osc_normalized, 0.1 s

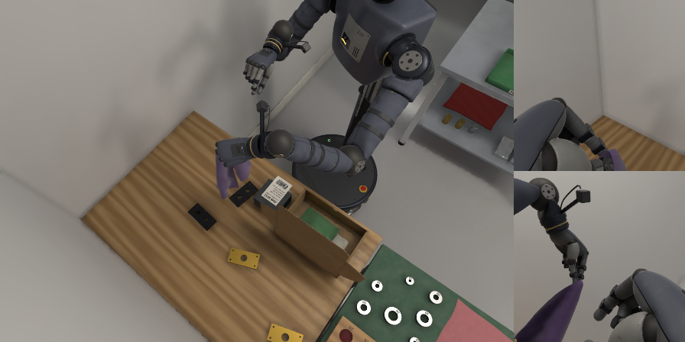R 495 18 503, 56 43 -70, 61 35 71, 13, tips 15 27 124, 15 67 126, 7 44 74, -10 40 66, -22 39 60. L 678 159 502, 10 -58 -81, -97 11 -20, 0, tips 16 -39 125, 17 -52 126, 7 -45 63, -10 -43 56, -22 -42 51. Base. Camera 781 693 1386, -16 -42 -89, -90 44 -5

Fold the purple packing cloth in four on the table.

[-0.002, -0.006, 0.000, 0.000, 0.000, 0.000, 0.72, 0.000, 0.000, 0.000, 0.000, 0.000, 0.000, 0.000, 0.000, 0.000, 0.000, 0.000, 0.000, 0.000, 0.000, 0.000, 0.014, -0.064, 0.002, -0.004, -0.007, -0.022, 0.99, 0.000, 0.000, 0.000, 0.000, 0.000, 0.000, 0.000, 0.000, 0.000, 0.000, 0.000, 0.000, 0.000, 0.000, 0.000, 0.000, 0.000, 0.025]
